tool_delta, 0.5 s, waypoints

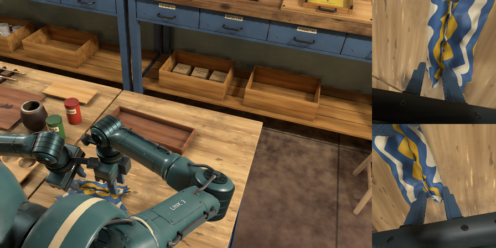R -162 778 677, 2 100 7, 33 -7 94, 29. L -274 785 694, 12 93 35, -30 37 -88, 31. Base. Camera 816, 2 63 77, 100 -4 0

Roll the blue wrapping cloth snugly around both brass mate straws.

R499505498508500500508 L501489496473500500505 B500500500
